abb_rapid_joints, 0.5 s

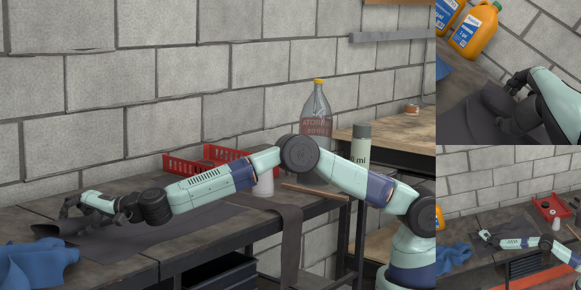R joints -1 66 11 44 66 -33 -69, 934 -8 941, 64 -27 -72, 66 -28 69, 48, tips 15 15 124, 24 78 126, 6 78 125, -10 40 67, -22 39 59. Camera 687 1647 1524, -7 -97 -22, -100 7 2
MoveAbsJ [-1.4,65.8,10.9,44.0,66.4,-32.9,-68.8], vmax, fine, tool0;
g_MoveTo 48.2;
Set_thumb [15.2,14.9,124.0];
Set_index [24.0,78.0,125.7];
Set_middle [6.4,78.1,125.3];
Set_ring [-9.9,40.5,66.5];
Set_little [-21.7,39.0,59.3];

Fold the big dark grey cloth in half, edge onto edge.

MoveAbsJ [-1.3,66.8,11.0,42.3,67.0,-32.4,-69.9], vmax, fine, tool0;
g_MoveTo 30.4;
Set_thumb [15.2,22.7,124.2];
Set_index [24.0,66.5,125.8];
Set_middle [6.4,67.9,125.3];
Set_ring [-9.7,40.8,65.8];
Set_little [-21.5,39.0,59.1];
